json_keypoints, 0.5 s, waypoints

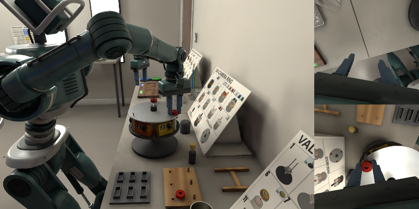R 495 -38 180, 0 0 -100, -94 -35 0, 27. L 349 330 197, 0 0 -100, -51 -86 0, 62. Base. Camera 424 -774 505, 1 93 -37, 100 -2 -2
{"right": {"points": [494.3, -38.2, 299.8, 516.5, -30.3, 179.8, 472.9, -46.5, 179.7]}, "left": {"points": [349.2, 330.0, 317.2, 328.4, 294.2, 197.3, 370.1, 365.0, 197.1]}, "base": [0.0, 0.0, 0.000]}

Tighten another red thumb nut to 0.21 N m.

{"right": {"points": [494.2, -36.9, 300.4, 523.6, -27.2, 180.4, 465.5, -47.2, 180.3]}, "left": {"points": [349.1, 330.1, 317.3, 328.3, 294.4, 197.4, 370.0, 365.2, 197.2]}, "base": [-0.2, 0.0, 0.000]}
